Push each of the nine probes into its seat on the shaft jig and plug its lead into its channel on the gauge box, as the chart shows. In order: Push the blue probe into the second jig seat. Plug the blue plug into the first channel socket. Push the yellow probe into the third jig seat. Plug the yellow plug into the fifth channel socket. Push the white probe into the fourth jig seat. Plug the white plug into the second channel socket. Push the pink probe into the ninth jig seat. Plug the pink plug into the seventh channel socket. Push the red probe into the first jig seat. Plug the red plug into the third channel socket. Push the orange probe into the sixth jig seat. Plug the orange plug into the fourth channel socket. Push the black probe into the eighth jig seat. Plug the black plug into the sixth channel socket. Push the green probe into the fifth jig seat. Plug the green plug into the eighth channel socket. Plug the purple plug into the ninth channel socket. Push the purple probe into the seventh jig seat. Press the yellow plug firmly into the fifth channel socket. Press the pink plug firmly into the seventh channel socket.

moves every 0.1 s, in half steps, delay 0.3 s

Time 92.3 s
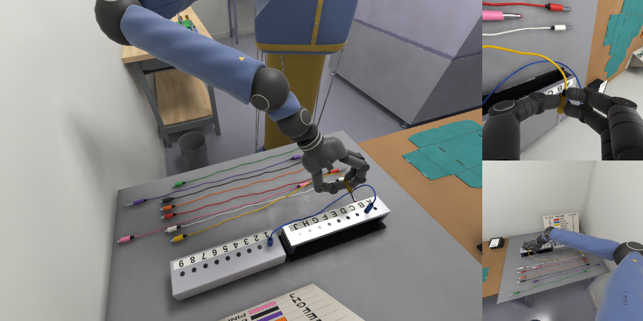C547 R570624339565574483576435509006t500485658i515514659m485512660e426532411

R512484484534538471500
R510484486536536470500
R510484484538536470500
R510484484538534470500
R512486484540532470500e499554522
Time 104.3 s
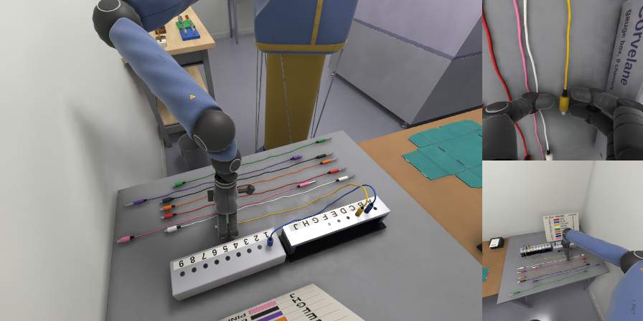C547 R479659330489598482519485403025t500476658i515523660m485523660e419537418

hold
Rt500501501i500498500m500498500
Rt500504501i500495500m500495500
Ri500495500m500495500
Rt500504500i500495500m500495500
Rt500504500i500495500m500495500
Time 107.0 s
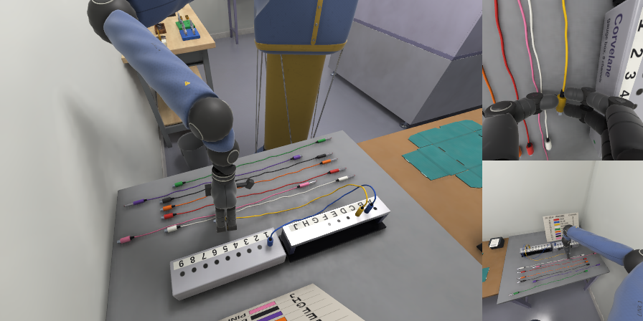C547 R480649329491598482519484403008t500482658i515511660m485513660e416533419

R502460461497506442500
R504466461499504441500
R506468461501504441500
R506472461504504443500e502546514
R506474461504504443500e512544500
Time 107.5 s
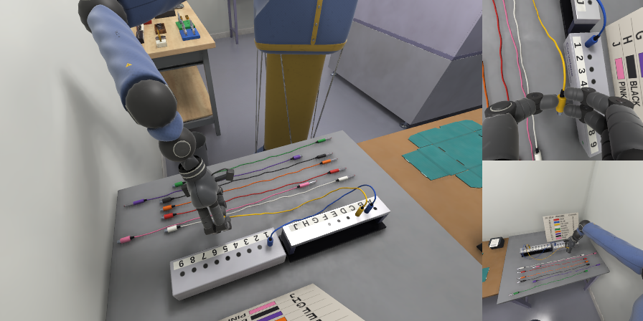C547 R481635321532592480505477403008t500482658i515511660m485513660e403535432

R506474461505502441500
R506476461505500441500
R508480460507500442500
R510484456508500446500
R511492454508498448500
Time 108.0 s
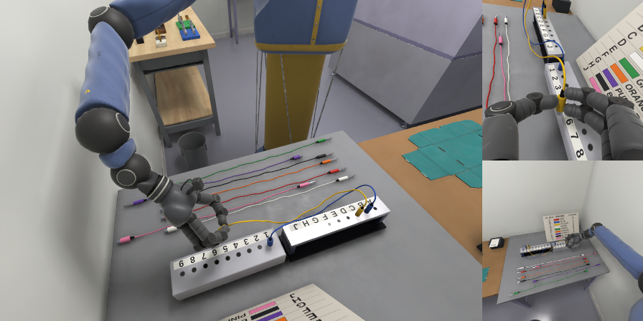C547 R483627310572566481491482402008t500482658i515511660m485513660e404546434

R511516466505498463500
R508546485501500482500
R504556499
R503544504
R503524504
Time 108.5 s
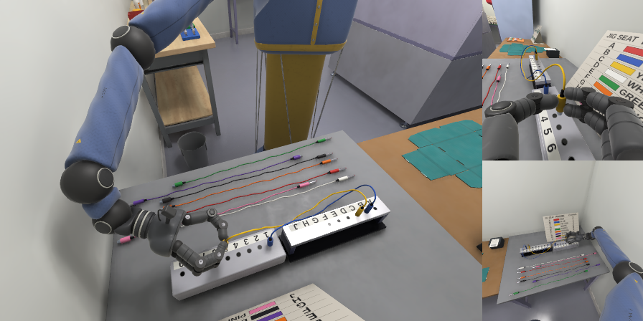C547 R485625299594530486487494401008t500482658i515511660m485513660e423554420

R505510503
hold
hold
hold
hold
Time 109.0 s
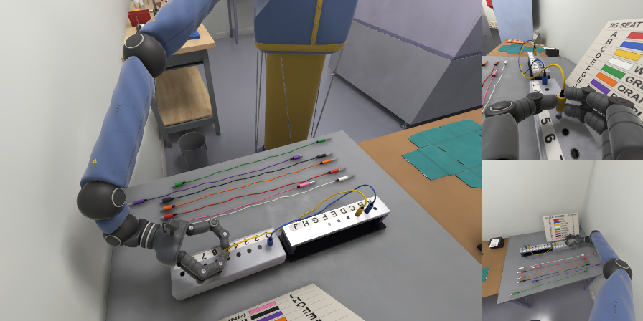C547 R485635299595527485486494401008t500482658i515511660m485513660e430558416

R505496505
R505496507
hold
hold
hold
R505500503
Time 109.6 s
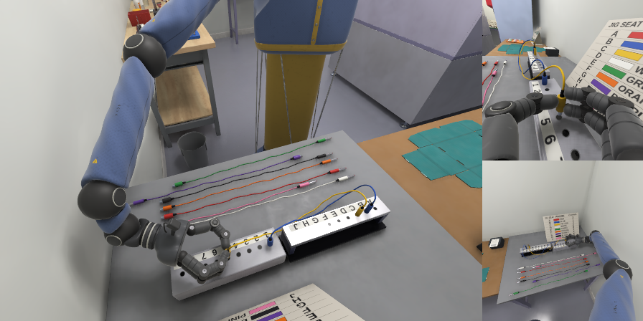C547 R485635299595528485486494401008t500482658i515511660m485513660e429558417

R505502503500498500500
R505504503
R505506503
R503508506
R503506504
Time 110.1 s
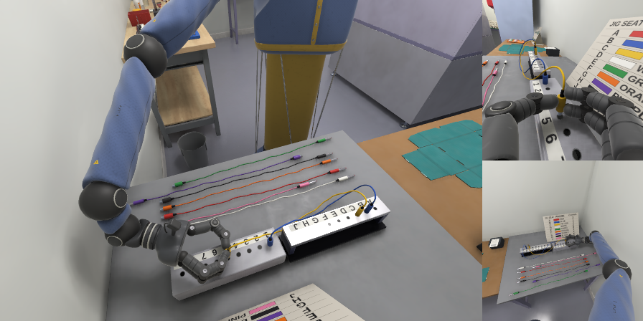C547 R486636299595527486487494401008t500482658i515511660m485513660e430558416

R503504504
R505502503
hold
R505498505
Rt500504499m500495498
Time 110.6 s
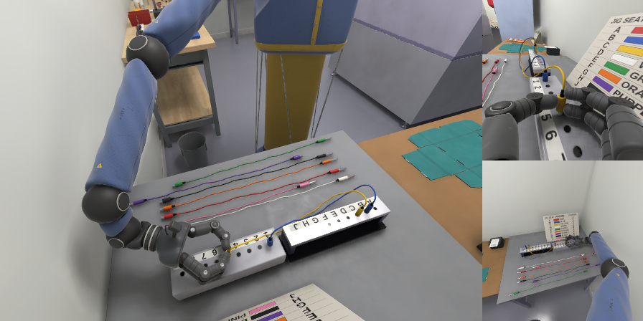C547 R485638299595527486487494401008t500482658i515511659m485513660e432559415

hold
Rt500505498i500497499m500494497
R503498504t500506498i500496499m500493497
R499498504t500506497i500496498
R497496505m500492496
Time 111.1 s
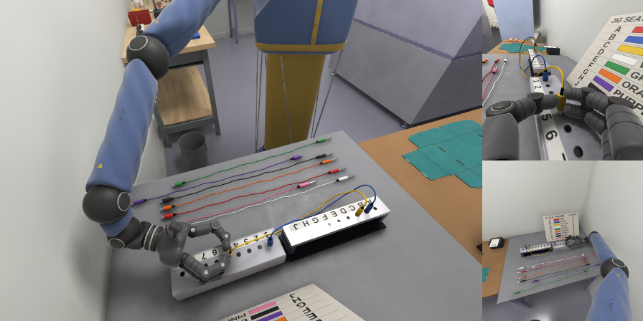C547 R486638299595527486487494401007t500483659i515511659m485513661e432559415

R494498503
R494500503
R497500505
R499502504
hold
